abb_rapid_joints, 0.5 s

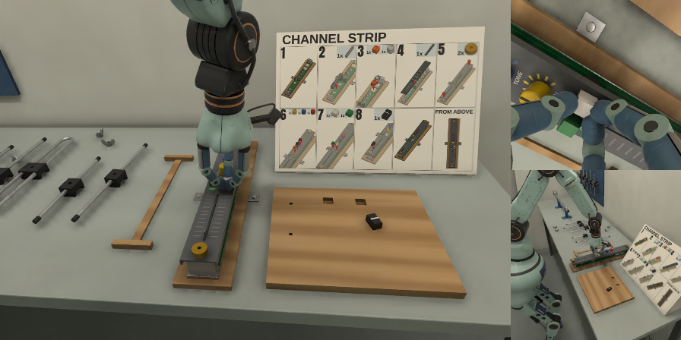R joints 1 24 120 14 28 148, 410 20 58, 3 11 -99, -95 -31 -6, 7, tips 0 -25 146, 5 1 147, -5 1 147. Torso joints 280. Base. Camera -8 -226 404, 76 34 -56, 38 -92 -5
MoveAbsJ [1.0,23.6,119.8,13.9,28.0,148.3], vmax, fine, tool0;
g_MoveTo 7.3;
Set_thumb [0.0,-24.8,145.9];
Set_index [4.7,0.8,147.0];
Set_middle [-5.3,0.7,146.5];
Set_torso [279.9];
Set_base [0.0,0.0,0.0];

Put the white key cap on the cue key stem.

MoveAbsJ [1.0,23.5,119.8,13.8,28.3,148.5], vmax, fine, tool0;
g_MoveTo 18.8;
Set_thumb [0.0,-31.3,146.0];
Set_index [8.7,4.7,147.0];
Set_middle [-9.2,5.5,146.5];
